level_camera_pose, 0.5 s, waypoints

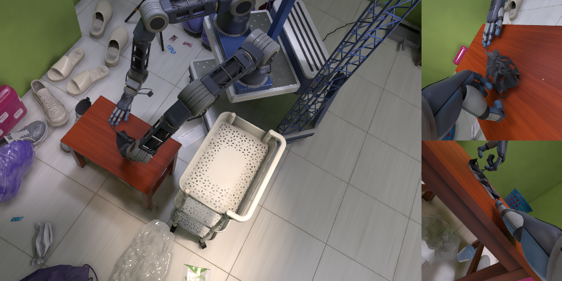R -175 1529 793, -12 95 -29, -45 -31 -84, 24, tips 46 87 62, 22 120 82, 3 128 86, -15 121 82. L -115 1461 562, 14 99 -10, 77 -17 -61, 18, tips 14 -18 91, 14 -59 92, 5 -36 63, -9 -34 56. Camera 1842, 14 90 41, 99 -16 0
R456882448488595471455469416024t500500500i500500500m500500500r500500500 L471865390514599490577483439018t500500500i500500500m500500500r500500500

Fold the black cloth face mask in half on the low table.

R457884449490596474455473415010i500502495m499485514r500499501 L473867390511599492578486439014t500498499i501503499m500500499r500500499
